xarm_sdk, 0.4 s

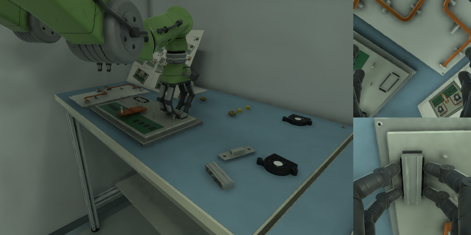R 469 16 27, 0 0 -100, -100 -1 0, 28, tips 18 -22 147, 18 22 147, -18 22 147, -18 -22 147. L 439 372 131, 0 0 -100, 80 60 0, 126, tips 18 74 147, 18 -74 147, -18 -74 147, -18 74 147. Base. Camera 36 -497 283, 59 70 -39, 76 -65 -1
right.set_servo_cartesian([469.4, 16.1, 27.1, 179.9, 0.0, -89.2])
right.set_gripper_position(190)
right.move_thumb(18.4, -22.0, 146.6)
right.move_index(18.4, 22.2, 146.6)
right.move_middle(-18.4, 22.2, 146.6)
right.move_ring(-18.4, -21.7, 146.6)
left.set_servo_cartesian([439.5, 371.8, 130.8, 179.9, 0.1, 126.7])
left.set_gripper_position(850)
left.move_thumb(18.4, 74.0, 146.6)
left.move_index(18.4, -74.1, 146.5)
left.move_middle(-18.4, -74.1, 146.5)
left.move_ring(-18.4, 74.1, 146.5)
base.move(0.0, 0.0, 0.0)

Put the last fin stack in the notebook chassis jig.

right.set_servo_cartesian([469.4, 13.0, 44.1, 179.9, 0.0, -89.2])
right.set_gripper_position(198)
right.move_thumb(18.4, -22.6, 146.6)
right.move_index(18.4, 22.4, 146.5)
right.move_middle(-18.4, 22.5, 146.6)
right.move_ring(-18.4, -22.6, 146.5)
left.set_servo_cartesian([444.3, 342.4, 127.9, 180.0, 0.1, 124.1])
left.set_gripper_position(708)
left.move_thumb(18.4, 59.9, 146.8)
left.move_index(18.4, -58.9, 146.9)
left.move_middle(-18.4, -58.9, 146.9)
left.move_ring(-18.4, 58.9, 146.9)
base.move(0.1, 0.0, 0.0)
